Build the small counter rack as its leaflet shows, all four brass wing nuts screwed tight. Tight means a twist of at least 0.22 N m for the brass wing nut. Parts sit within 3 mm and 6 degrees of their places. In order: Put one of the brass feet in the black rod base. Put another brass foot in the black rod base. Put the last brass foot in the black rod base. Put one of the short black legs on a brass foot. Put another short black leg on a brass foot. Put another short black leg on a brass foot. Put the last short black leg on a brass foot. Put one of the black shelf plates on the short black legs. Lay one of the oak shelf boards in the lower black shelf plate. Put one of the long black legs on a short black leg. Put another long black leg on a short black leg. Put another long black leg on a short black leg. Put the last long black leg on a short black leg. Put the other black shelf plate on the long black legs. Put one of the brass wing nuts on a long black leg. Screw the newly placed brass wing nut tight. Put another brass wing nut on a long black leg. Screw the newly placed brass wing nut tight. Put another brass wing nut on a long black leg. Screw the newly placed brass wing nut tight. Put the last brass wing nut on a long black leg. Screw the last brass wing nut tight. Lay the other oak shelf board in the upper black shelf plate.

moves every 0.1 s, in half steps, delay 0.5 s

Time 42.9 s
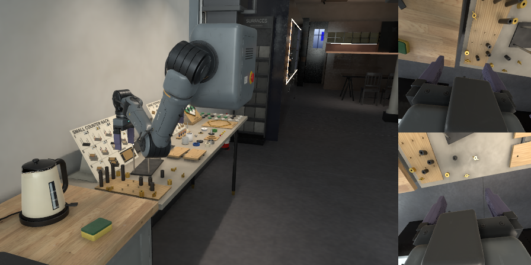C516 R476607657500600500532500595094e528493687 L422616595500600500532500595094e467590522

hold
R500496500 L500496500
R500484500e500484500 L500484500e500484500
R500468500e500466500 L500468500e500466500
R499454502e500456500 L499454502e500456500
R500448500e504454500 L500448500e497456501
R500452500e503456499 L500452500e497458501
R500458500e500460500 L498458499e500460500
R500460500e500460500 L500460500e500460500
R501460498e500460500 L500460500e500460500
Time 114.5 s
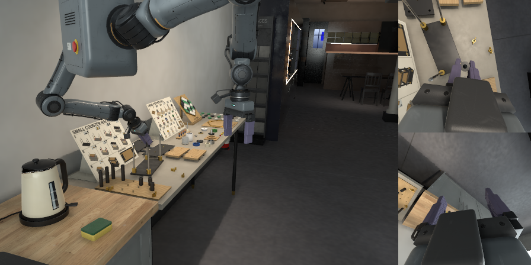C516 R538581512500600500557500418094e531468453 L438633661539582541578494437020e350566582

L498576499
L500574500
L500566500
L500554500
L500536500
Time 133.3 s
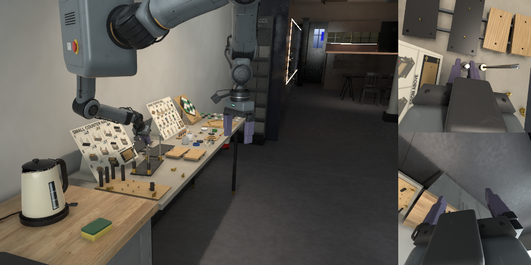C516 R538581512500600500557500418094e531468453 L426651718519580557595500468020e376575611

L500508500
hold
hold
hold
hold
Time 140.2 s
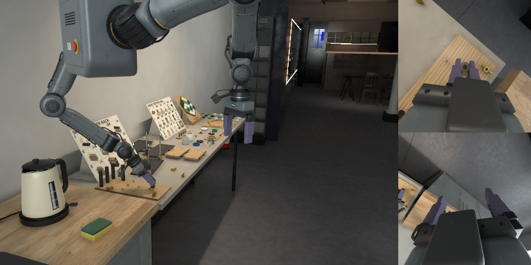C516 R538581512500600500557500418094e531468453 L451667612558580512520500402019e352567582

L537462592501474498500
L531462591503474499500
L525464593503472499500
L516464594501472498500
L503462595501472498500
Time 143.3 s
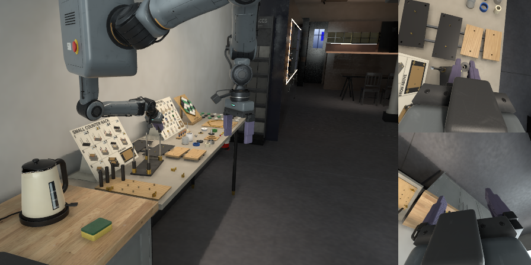C516 R538581512500600500557500418094e531468453 L447627714522576561595498468019e382576608

hold
hold
hold
hold
hold
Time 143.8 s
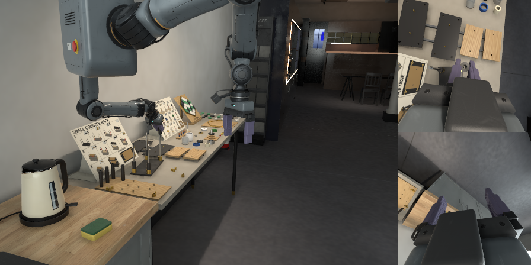C516 R538581512500600500557500418094e531468453 L447628714523576561595498468019e382576608

L500500500499500502500
L500498500
L500496500
L497496501
L497498501498500499500
L497504501
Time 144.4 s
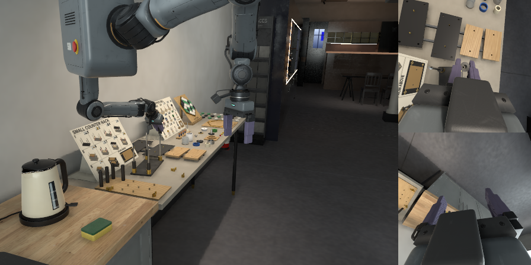C516 R538581512500600500557500418094e531468453 L447628714523576561595498468019e382576608

L500508500
L500510500
L501510498
L499510497
L499512497
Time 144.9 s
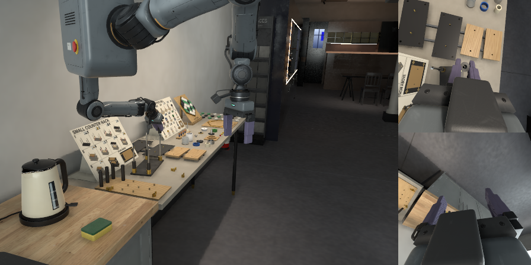C516 R538581512500600500557500418094e531468453 L447628715522577560595498468019e382576608

L499512497
L499510497
L499508497499500502500
hold
hold
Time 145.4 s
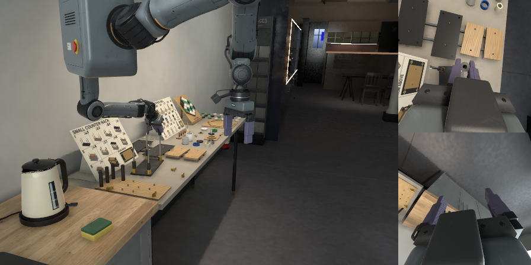C516 R538581512500600500557500418094e531468453 L447630714523576560595498468019e382576608

hold
L500512500492500503500
L499524502489500506500
L499536502491500505500
L500550500
L500564500
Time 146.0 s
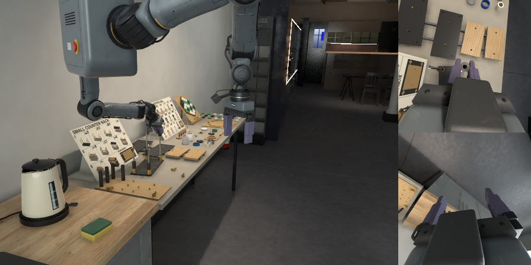C516 R538581512500600500557500418094e531468453 L447632714522576561595498468019e382576608

L500572500
L500574500
L500572500
L500564500
L500552500
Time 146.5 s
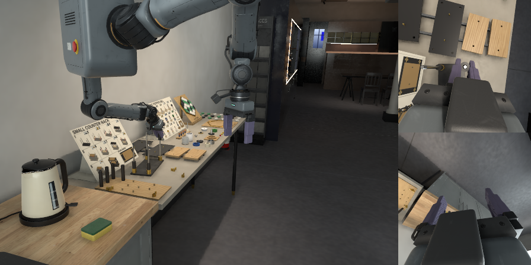C516 R538581512500600500557500418094e531468453 L447642715520580556595499468019e387576612

L500534500
L500520500500500500516
hold
hold
L500502500
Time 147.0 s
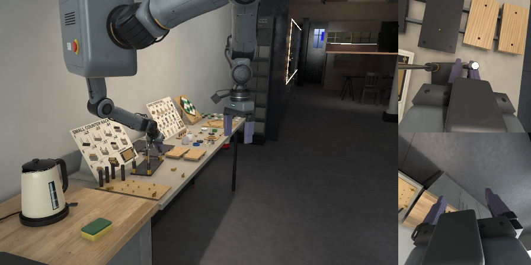C516 R538581512500600500557500418094e531468453 L447660715520580556595499468019e392575616

hold
hold
hold
hold
L496476490
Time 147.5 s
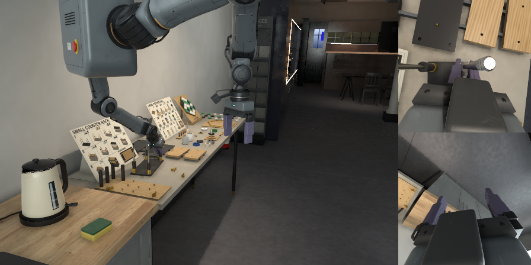C516 R538581512500600500557500418094e531468453 L447665715520580556595499468019e394574618

L492450477
L489432474
L493416480
L497404492
L499400497
L500400500
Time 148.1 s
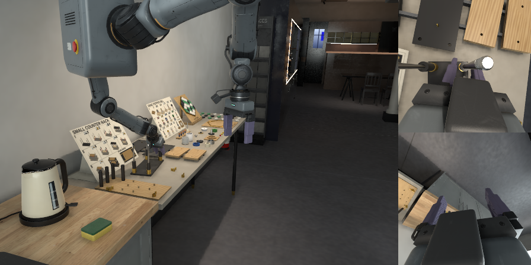C516 R538581512500600500557500418094e531468453 L447663714520580556595499468035e393575617

L500406500
L502428501
L502450501
L500472500
L499486502
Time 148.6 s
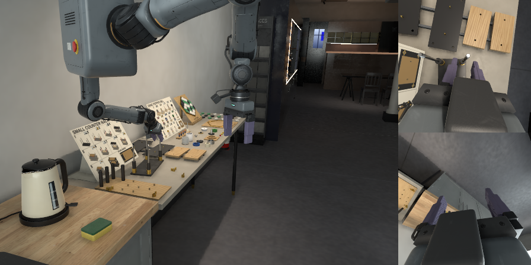C516 R538581512500600500557500418094e531468453 L445640710520580556595499468035e383577607

hold
L502498501
hold
hold
hold
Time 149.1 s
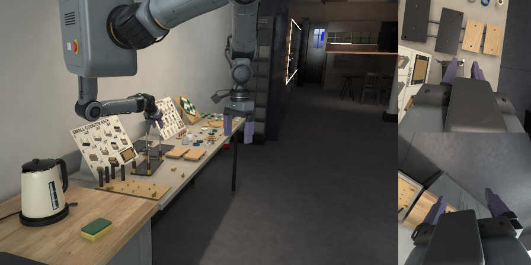C516 R538581512500600500557500418094e531468453 L445622710520580556595499468035e381576606

B507501498
B520502494
B534503489
B545504485
B553504483
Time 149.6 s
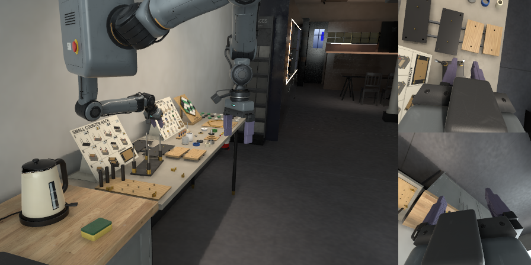C516 R538581512500600500557500418094e531468453 L445622710520580556595499468035e381576606

B558505482
B560505481
B558505481
B553504483
B544503486
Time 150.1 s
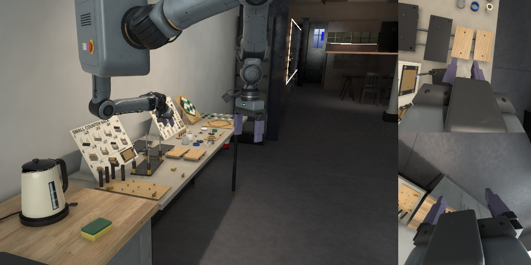C516 R549582518500600500554500416094e538468458 L464622719522580555593499464035e393576615

B532502490
B519502494
hold
hold
hold
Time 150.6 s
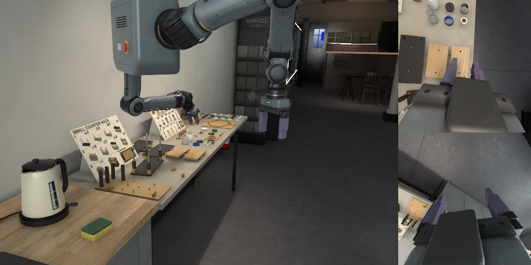C516 R572581529500600500549500413094e557468470 L501622735526580554591499458035e423576637

hold
hold
hold
L478512501496488498540
L455524503492474494540
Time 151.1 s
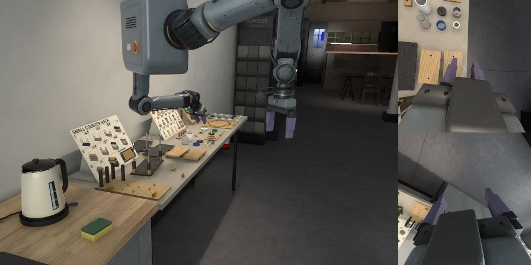C516 R577582531500600500547500412094e563468473 L509622738526580553590499457035e433576643

L445530502490468493540
L445528502489468495538
L442528504489468495500
L443530502490466493500
L445532501490466493500
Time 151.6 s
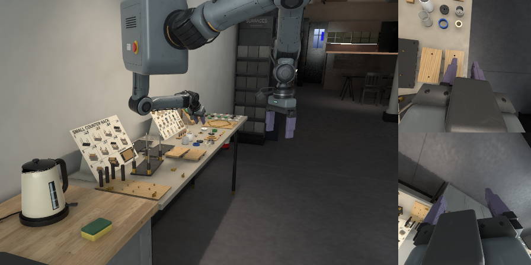C516 R577581531500600500547500412094e563468473 L506623738524581553593497463036e432577642

L445530502489468495500
L443528502489468495500
L443528502490466493500
L444530500490466493500
L444530500489468495500
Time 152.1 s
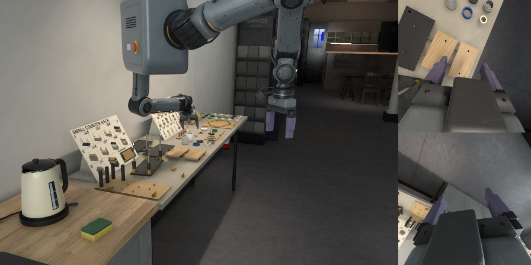C516 R577581531500600500547500412094e563468473 L490632739513585551599489494080e433577636

L445528501489468495500
L445528501489466495500
L445530501490466493500
L444530500490468493500
L444530500489468495500
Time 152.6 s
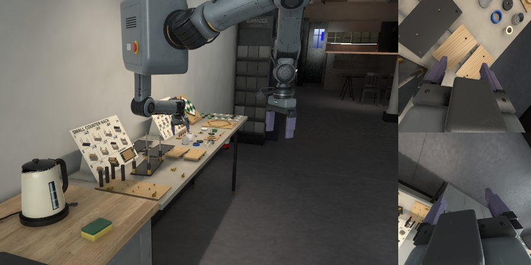C516 R577581531500600500547500412094e563468473 L475640739503590544595484526080e437578633

L445528501489466495500
L445528501490466493500
L446528499490468493500
L446528499489468495500
L445528501489468495500
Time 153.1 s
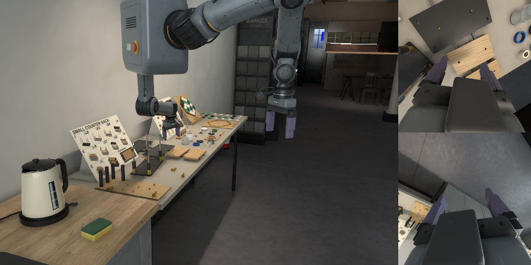C516 R577581531500600500547500412094e563468473 L459648739496594534581483556080e442578634

L445528501489468495500
L448528500490468493500
L454524500492470494500
L463520500493476497500
L477512499494486498500
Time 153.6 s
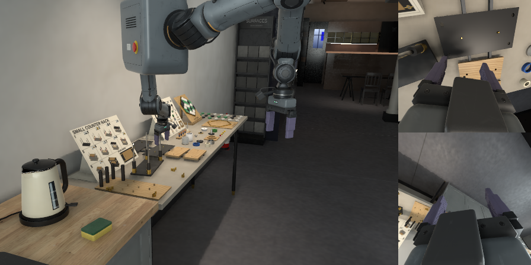C516 R577581531500600500547500412094e563468473 L443657739492598521556487582080e446577642

L487504499498494499500
L494502499
hold
hold
hold
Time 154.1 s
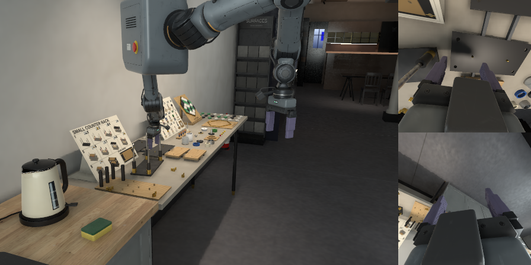C516 R577581531500600500547500412094e563468473 L432663739493599512535491593080e446575649

hold
hold
hold
L498500499
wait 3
L500518500
L500536500
L502540501
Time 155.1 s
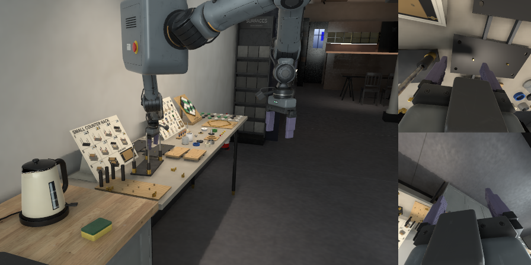C516 R577581531500600500547500412094e563468473 L431663739493599511533492594080e446575650

L502536501
L502530501
L503524499
L501516498
L500508500
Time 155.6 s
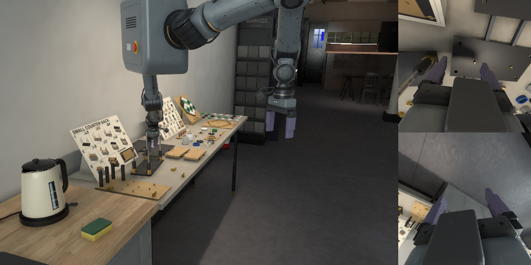C516 R577581531500600500547500412094e563468473 L431668739493599511533492594080e446575652

L499504502
hold
hold
L500500500500500500460
L500500500500500500460
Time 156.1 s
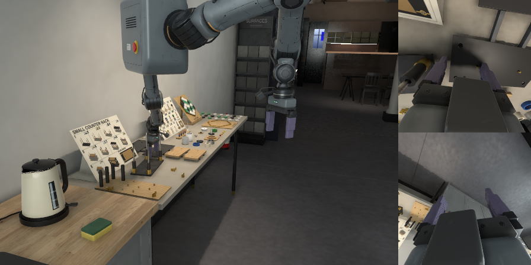C516 R577581531500600500547500412094e563468473 L431675739493599511533492594080e446574656

L500500500500500500460
hold
L501500498500500500460
L501500498500500500490
L500500500500500500490
L500500500500500500490
hold
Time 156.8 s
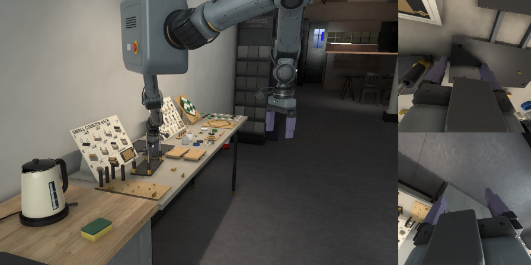C516 R577581531500600500547500412094e563468473 L431675739493599511533492594075e446573657

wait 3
L501474498
L502446496
L504426500502500501500
L506416496
L508412492
L507414490
L507414490
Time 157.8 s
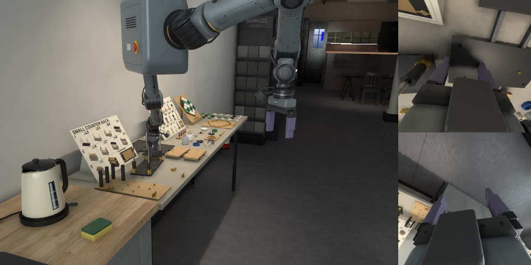C516 R577581531500600500547500412094e563468473 L431674738493599510533493594068e446574655

L506414492
L506416492
L506418492
L507432494
L505452498
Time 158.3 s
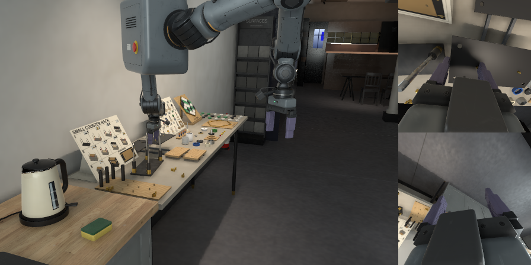C516 R577581531500600500547500412094e563468473 L433652736492599510533493594068e445577644

L503470499
L500484500
hold
L501496503
hold
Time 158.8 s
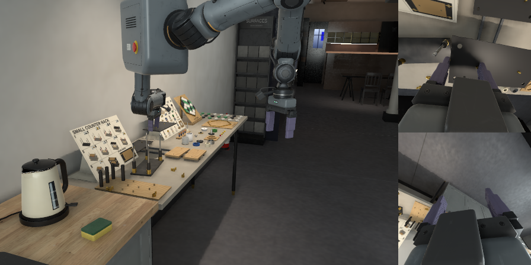C516 R577581531500600500547500412094e563468473 L434631732492599510533493594068e434577639

hold
L500496500503500497500 B499499500
B499493504
L500498500 B499482510
B499469516
B498457522
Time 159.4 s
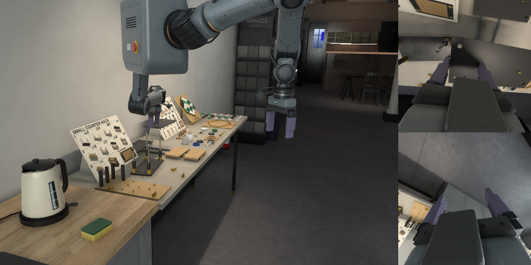C516 R577581531500600500547500412094e563468473 L435627732492599510533493594068e432577639

B498448527
B498442530
B498438532
B498438532
B499440531
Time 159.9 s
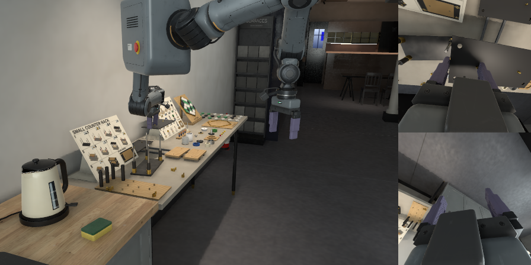C516 R581582527500600500550500413094e569468469 L433627725493599510531492595068e434577631

B499445529
B498453525
B498463519
B499475513
B500487507
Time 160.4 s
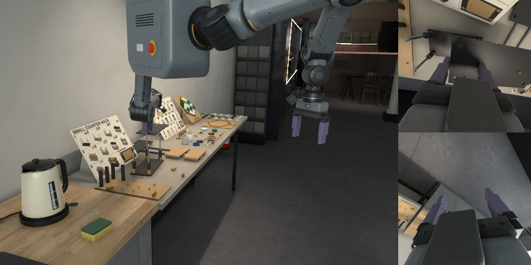C516 R600581513500600499559500419094e595468454 L431627692492599509519492598068e442577600

hold
hold
hold
hold
hold
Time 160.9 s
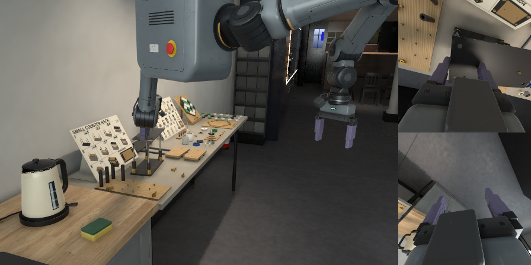C516 R616581504500600500566500425094e615468445 L432628667491599509511492599068e450577577

L497496501
L488494497503506499500
L478494495504512500500
L482502497
L492508499502502501500
L497508501
